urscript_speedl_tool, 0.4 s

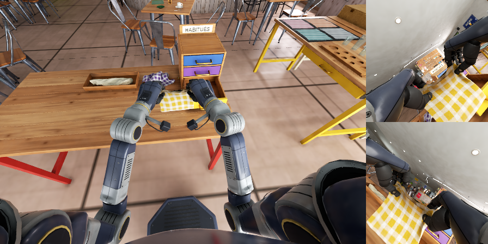R 25 390 434, -33 67 67, -29 -75 60, 0, tips 15 44 122, 17 58 126, 4 55 125, -13 49 121, -27 51 110. L -84 389 425, 21 67 71, -18 74 -64, 0, tips 17 -43 122, 16 -58 126, 4 -55 125, -12 -49 122, -27 -51 110. Base. Head -6 54. Camera 662, 0 81 58, 100 0 0

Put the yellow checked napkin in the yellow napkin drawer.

speedl(in_tool([-0.003, -0.001, 0.000, 0.00, 0.00, 0.00]), a=5) # right
rq_move(255) # right
set_thumb([0.000, 0.000, 0.000]) # right
set_index([0.000, 0.000, 0.000]) # right
set_middle([0.000, 0.000, 0.000]) # right
set_ring([0.000, 0.000, 0.000]) # right
set_little([0.000, 0.000, 0.000]) # right
speedl(in_tool([0.002, -0.001, 0.001, 0.00, 0.00, 0.00]), a=5) # left
rq_move(255) # left
set_thumb([0.000, 0.000, 0.000]) # left
set_index([0.000, 0.000, 0.000]) # left
set_middle([0.000, 0.000, 0.000]) # left
set_ring([0.000, 0.000, 0.000]) # left
set_little([0.000, 0.000, 0.000]) # left
set_base([0.157, -0.249, -0.010])
set_head([0.00, 0.00])
